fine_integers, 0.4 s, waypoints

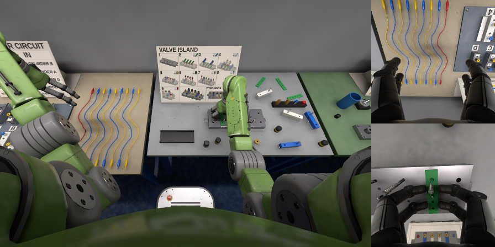R 517 -194 30, 0 0 -100, 1 100 0, 18, tips 18 -18 130, 18 16 130, -18 16 130, -18 -18 130. L 466 515 258, 0 0 -100, 0 100 0, 126, tips 18 74 147, 18 -74 147, -18 -74 147, -18 74 147. Base. Head 0 62. Camera 98 2 752, 47 0 -88, 0 -100 0
51743,-19448,3002,111,31398,27,1809,1842,-1841,13044,1842,1568,13020,-1842,1623,13050,-1842,-1753,13049,46567,51544,25844,-12,-31405,-8,12610,1842,7399,14658,1842,-7408,14654,-1842,-7408,14653,-1842,7406,14654,0,0,0,6,10822

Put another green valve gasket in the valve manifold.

52044,-20056,8930,-1894,31327,12,3358,1842,-2441,13044,1842,2465,13024,-1842,2519,13054,-1842,-2449,13052,46564,51543,25849,-12,-31404,-17,12610,1842,7401,14657,1842,-7408,14653,-1842,-7408,14654,-1842,7408,14653,8,1,1,1,10810
